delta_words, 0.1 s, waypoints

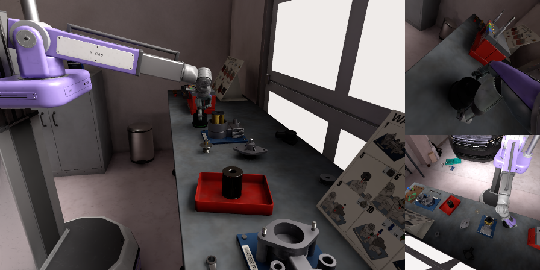R -11 373 1210, 0 100 0, 0 0 100, 90, tips 15 -5 122, 24 99 121, 6 100 123, -8 32 78, -18 32 70. Camera 431, 0 37 93, 100 0 0

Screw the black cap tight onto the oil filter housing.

R down 6 tipaway 0 open 1t500500500i500500500m500500500r500500500l500500501
